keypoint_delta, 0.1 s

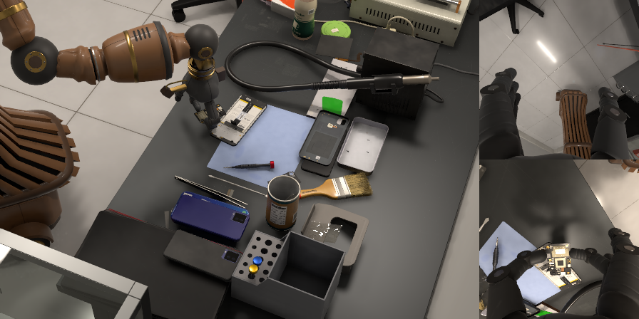R -56 1388 1265, 0 100 0, -49 0 87, 32, tips 0 -27 129, 23 82 143, 0 22 131, -23 83 142. L -128 1246 2045, 0 100 0, 37 0 -93, 126, tips 0 76 145, 23 -74 147, 0 -74 147, -23 -74 147. Camera 1438, 2 77 63, 100 -2 0

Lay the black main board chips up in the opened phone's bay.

R505499500488501510511501489t500504499i500500500m500494498r500500500
